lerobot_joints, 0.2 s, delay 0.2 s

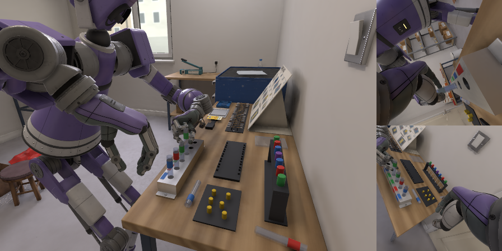R joints 97 101 -61 138 -88 54 -171, 376 -286 984, 0 0 -100, 87 50 0, 19, tips 15 30 125, 21 64 125, 4 64 125, -12 64 122. L joints 46 50 -37 119 120 -57 -152, 372 23 884, 46 -84 -30, 87 49 -3, 5, tips 15 -32 124, 16 -60 125, 6 -45 65, -10 -42 58. Torso joints 380. Base. Camera 588 -564 1190, -31 88 -37, 95 32 -2
{"right_j1.pos": 97.3, "right_j2.pos": 101.5, "right_j3.pos": -61.2, "right_j4.pos": 137.7, "right_j5.pos": -88.0, "right_j6.pos": 54.2, "right_j7.pos": -170.7, "right_grip.pos": 20, "right_thumb_x.pos": 15.3, "right_thumb_y.pos": 29.7, "right_thumb_z.pos": 124.5, "right_index_x.pos": 21.0, "right_index_y.pos": 63.8, "right_index_z.pos": 125.5, "right_middle_x.pos": 4.0, "right_middle_y.pos": 63.7, "right_middle_z.pos": 125.0, "right_ring_x.pos": -12.4, "right_ring_y.pos": 64.5, "right_ring_z.pos": 121.8, "left_j1.pos": 45.8, "left_j2.pos": 50.2, "left_j3.pos": -36.6, "left_j4.pos": 118.7, "left_j5.pos": 120.3, "left_j6.pos": -56.7, "left_j7.pos": -152.3, "left_grip.pos": 5, "left_thumb_x.pos": 15.4, "left_thumb_y.pos": -32.4, "left_thumb_z.pos": 123.9, "left_index_x.pos": 15.9, "left_index_y.pos": -59.8, "left_index_z.pos": 125.1, "left_middle_x.pos": 6.4, "left_middle_y.pos": -44.6, "left_middle_z.pos": 65.0, "left_ring_x.pos": -10.1, "left_ring_y.pos": -41.9, "left_ring_z.pos": 57.5, "t1.pos": 380.2, "forward.pos": 0.0, "left.pos": 0.0, "turn_left.pos": 0.0}

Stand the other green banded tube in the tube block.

{"right_j1.pos": 97.3, "right_j2.pos": 101.5, "right_j3.pos": -61.2, "right_j4.pos": 137.7, "right_j5.pos": -87.9, "right_j6.pos": 54.2, "right_j7.pos": -170.7, "right_grip.pos": 20, "right_thumb_x.pos": 15.5, "right_thumb_y.pos": 29.3, "right_thumb_z.pos": 124.6, "right_index_x.pos": 21.0, "right_index_y.pos": 63.7, "right_index_z.pos": 125.2, "right_middle_x.pos": 4.1, "right_middle_y.pos": 63.9, "right_middle_z.pos": 125.0, "right_ring_x.pos": -12.5, "right_ring_y.pos": 64.4, "right_ring_z.pos": 121.8, "left_j1.pos": 45.0, "left_j2.pos": 49.5, "left_j3.pos": -36.8, "left_j4.pos": 117.4, "left_j5.pos": 119.9, "left_j6.pos": -57.1, "left_j7.pos": -153.8, "left_grip.pos": 0, "left_thumb_x.pos": 15.9, "left_thumb_y.pos": -38.1, "left_thumb_z.pos": 122.5, "left_index_x.pos": 16.4, "left_index_y.pos": -53.6, "left_index_z.pos": 123.7, "left_middle_x.pos": 6.3, "left_middle_y.pos": -44.8, "left_middle_z.pos": 64.4, "left_ring_x.pos": -10.0, "left_ring_y.pos": -42.1, "left_ring_z.pos": 57.0, "t1.pos": 380.2, "forward.pos": 0.0, "left.pos": 0.0, "turn_left.pos": 0.0}
